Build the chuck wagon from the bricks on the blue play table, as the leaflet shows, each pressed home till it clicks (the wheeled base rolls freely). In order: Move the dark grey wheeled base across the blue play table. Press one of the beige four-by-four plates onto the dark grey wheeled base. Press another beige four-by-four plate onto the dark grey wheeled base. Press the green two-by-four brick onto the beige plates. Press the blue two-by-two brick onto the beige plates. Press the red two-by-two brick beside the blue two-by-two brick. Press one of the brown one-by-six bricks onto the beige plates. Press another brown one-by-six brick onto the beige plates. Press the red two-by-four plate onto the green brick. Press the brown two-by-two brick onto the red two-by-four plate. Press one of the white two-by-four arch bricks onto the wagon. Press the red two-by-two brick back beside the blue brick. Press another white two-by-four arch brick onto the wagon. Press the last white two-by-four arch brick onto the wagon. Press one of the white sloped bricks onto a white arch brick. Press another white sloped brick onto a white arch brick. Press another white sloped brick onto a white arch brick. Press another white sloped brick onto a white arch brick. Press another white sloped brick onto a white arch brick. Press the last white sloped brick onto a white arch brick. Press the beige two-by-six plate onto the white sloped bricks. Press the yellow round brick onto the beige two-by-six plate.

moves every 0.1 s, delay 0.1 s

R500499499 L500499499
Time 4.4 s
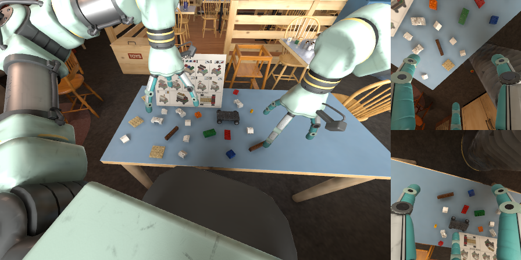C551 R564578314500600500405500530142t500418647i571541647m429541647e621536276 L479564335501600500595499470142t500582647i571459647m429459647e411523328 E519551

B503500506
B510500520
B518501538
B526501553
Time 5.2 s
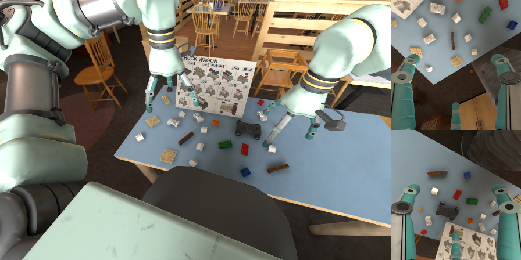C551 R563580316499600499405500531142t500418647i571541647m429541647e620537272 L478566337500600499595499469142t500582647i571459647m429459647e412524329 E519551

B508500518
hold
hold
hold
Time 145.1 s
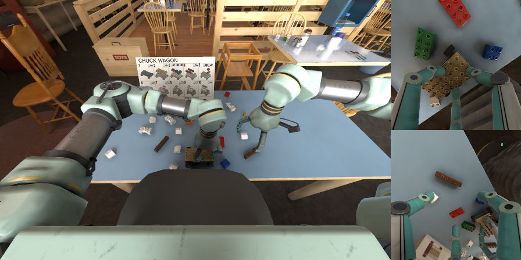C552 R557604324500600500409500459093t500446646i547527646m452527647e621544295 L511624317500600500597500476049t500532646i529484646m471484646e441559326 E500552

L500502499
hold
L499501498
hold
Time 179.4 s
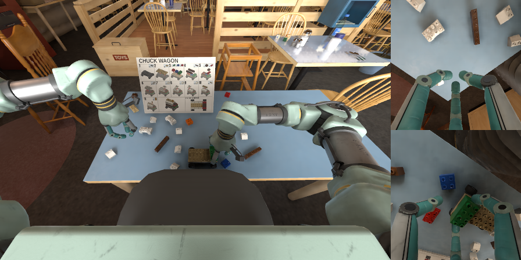C552 R526627319497600502400497498064t500463647i536521646m464520647e598570315 L432607330501600500598499478016t500516646i514492646m487492647e374543289 E500552

R502509499
R502510499m544493482
R502511499
R502511499
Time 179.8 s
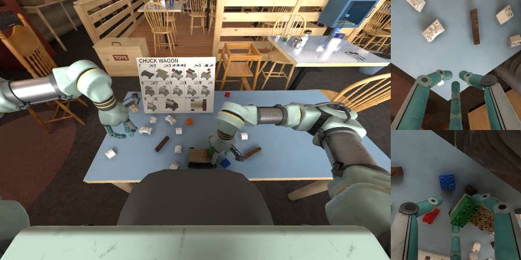C552 R526628319496600503400496498064t500463647i537521646m464520646e598571315 L432607330501600500598499478016t500516646i514492646m487492647e374543289 E500552

R502511499
hold
hold
R502510499
Ri455493483
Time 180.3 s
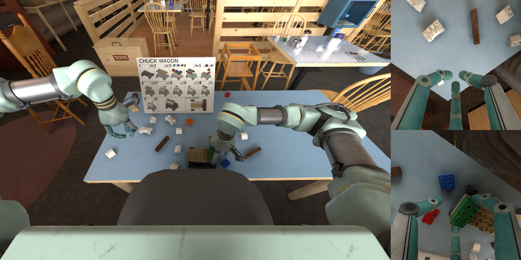C552 R526629320496600502400496498064t500463647i536521646m464520646e599571315 L432607330501600500598499478016t500516646i514492646m487492647e375544290 E500552

Rm545494483
hold
hold
R502507498
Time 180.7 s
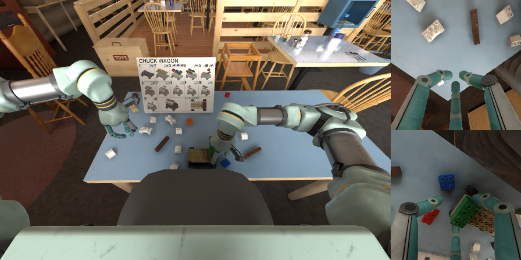C552 R526629320495600502400495498064t500463647i537521646m464520646e599571315 L432607330501600500598499478016t500516646i514492646m487492647e375544290 E500552

R501504498
R499502498
R496500498
R495500499m545494482
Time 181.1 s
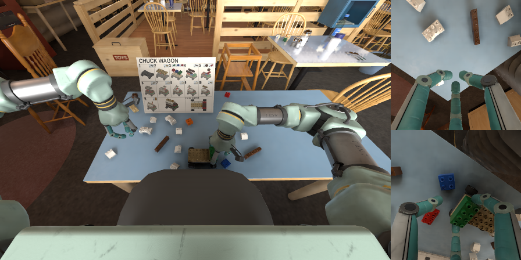C552 R526628319496600502400496498064t500463647i536521646m464520646e598571315 L432607330501600500598499478016t500516646i514492646m487492647e374543290 E500552

R494499499
R495500499
R496500500
hold
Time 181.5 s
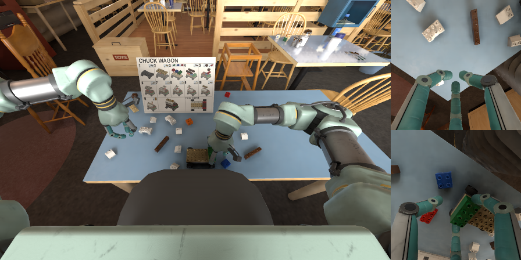C552 R524628319497600502400497498064t500463647i536521646m464521647e596571316 L432607330501600500598499478016t500516646i514492646m487492647e374543289 E500552

hold
hold
hold
Rt500495500i458495485m541496484
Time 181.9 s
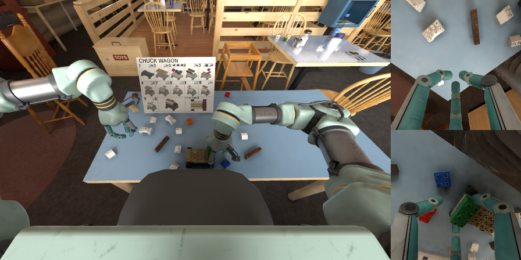C552 R523628319497600502400497498064t500463647i537521646m464521647e595571316 L432606330501600500598499478016t500516646i514492646m487492647e374543289 E500552

Rt500488500i463499488m536500487
Ri464500488m535501488
Ri465500488m534501488
Ri466498489m533499489
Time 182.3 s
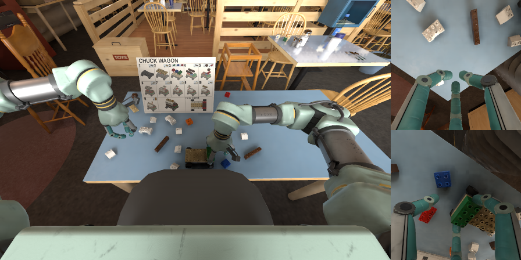C552 R523628319497600502400497498073t500453647i537524646m464524646e595571316 L432607330501600500598499478016t500516646i514492646m487492647e374543289 E500552

Ri467497489m532498489
Ri467496490m531498490
Ri468496490m530498490
Ri469496491
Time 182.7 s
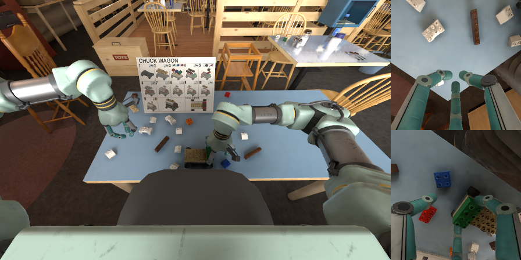C552 R523628319497600502400497498077t500451647i537527646m464526646e595571316 L432607330501600500598499478016t500516646i514492646m487492647e374543289 E500552

Rm529497491
Ri470495492m528497492
R500499499i471495492m527497492
R500498499i472495493m526497493
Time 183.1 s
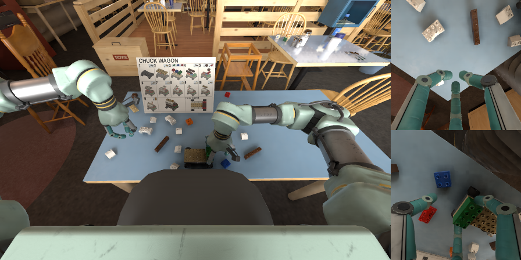C552 R523628319497600502400497498077t500451647i537527646m464527646e595571316 L432607330501600500598499478016t500516646i514492646m487492647e374543289 E500552

Rm525497493
Ri473495494m524497494
Ri474495494m523497494
Ri475494494
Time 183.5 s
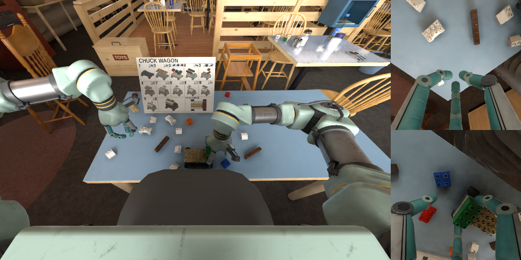C552 R523628319497600502400497498077t500451647i537527646m464527646e595571316 L432607330501600500598499478016t500516646i514492646m487492647e374543289 E500552

Ri476494495m522496495
Ri477494495m521496496
Ri478494495m520496496
R501498499i479494495m519496496
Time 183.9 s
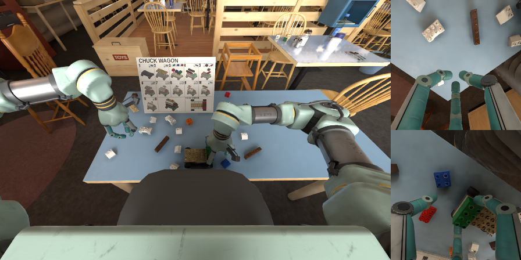C552 R523628319497600502400498498077t500451647i537526646m463526646e595571316 L432607330501600500598499478016t500516646i514492646m487492647e374543289 E500552

R501495499i480494496m518496497
R501491499499500500500i481494496m517495497
R500486499i483494497m516495497
R500482499499500499500i484495497m516495497
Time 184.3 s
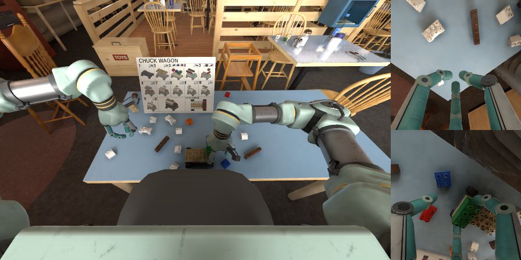C552 R523627319498600502400498498076t500451647i536524646m462525646e595570316 L432607330501600500598499478016t500516646i514492646m487492647e374543289 E500552

R500480499499500499500i485496497m515496497
R501480499498500499500i486497498m515497498
R501483499498501499500i488498498m514497498
R501487499i489498498m513497498
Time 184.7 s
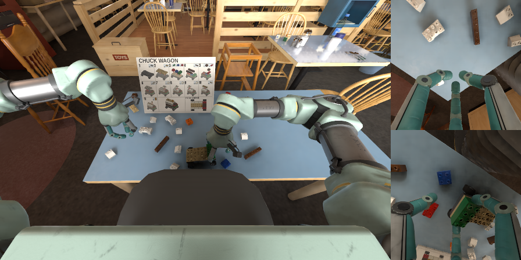C552 R523621319499600500400499498075t500451647i537522646m462523646e594566318 L432607330501600500598499478016t500516646i514492646m487492647e374543289 E500552

Ri489499498m512498498
R500496499500500500500i490500499m511498499
Ri492500499m510498499
Ri493501499m509499499
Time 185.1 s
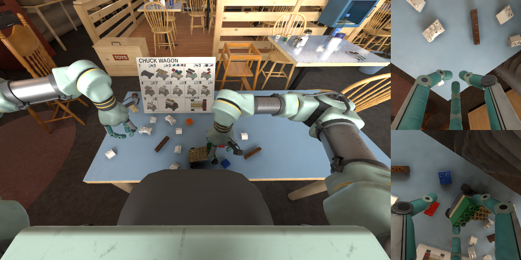C552 R523619319499600499400499499075t500451647i537522647m462523646e593564318 L432607330501600500598499478016t500516646i514492646m487492647e374543289 E500552

R501498499i493501499m508499499
Ri494501499
Ri495501499m506499500
Ri495501499
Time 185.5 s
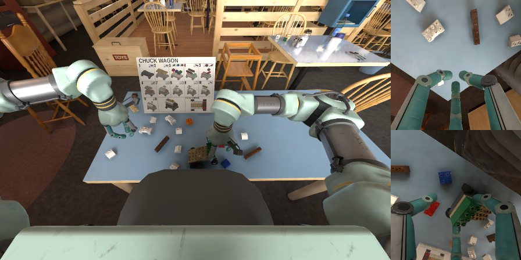C552 R523619319500600499400500499076t500451647i538523646m462523646e593564318 L432607330501600500598499478016t500516646i514492646m487492647e374543289 E500552

R501499499500499500500t500506500i497499500m503498500
R501499499500496500500t500512500i500499500m500499500
R502498498500493500500t500512500
R503498497500488500500t500513500i500499500
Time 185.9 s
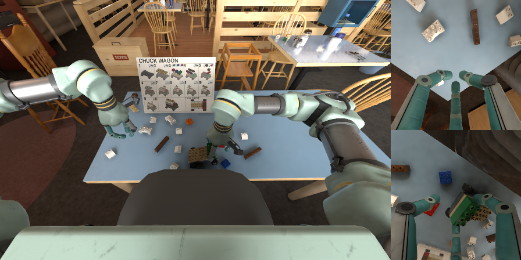C552 R523619319500600499400500497071t500460647i539523647m462522647e593564318 L432607330501600500598499478016t500516646i514492646m487492647e374543289 E500552

R505498495500484500500t500502499i494496499m506496499
R506499494500480500500t500508496i483489496m518490495
R507499493500477500500t500515493i471483490m529484490
R507499493500476500500t500520492i466483487m534483486
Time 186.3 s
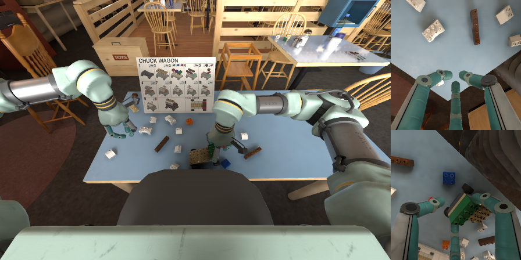C552 R524619317500600499402500480059t500470644i538518646m463517646e594563318 L432607330501600500598499478016t500516646i514492646m487492647e374543289 E500552

R507498493500475500500t500513495
R507498493500475500500t500504498i468491488
R507498493500475500500t500498501i469493489m532496489
R507498493500475500500t500496502i471494490m530498490
